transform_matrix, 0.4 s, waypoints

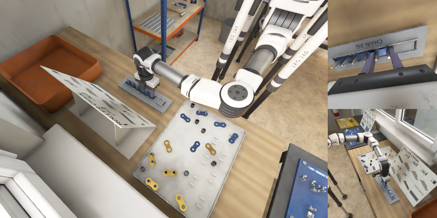R 585 -362 840, 0 0 -100, -1 100 0, 41. Base. Camera 928 -23 1473, -42 -30 -86, -58 81 0
matrix: -1.000 -0.009 0.004 0.585 -0.008 1.000 0.004 -0.362 -0.005 0.004 -1.000 0.840; gripper: 0.041
base: 0.000 0.000 0.000

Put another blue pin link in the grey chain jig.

matrix: -1.000 -0.008 0.004 0.585 -0.008 1.000 0.003 -0.361 -0.004 0.003 -1.000 0.839; gripper: 0.056
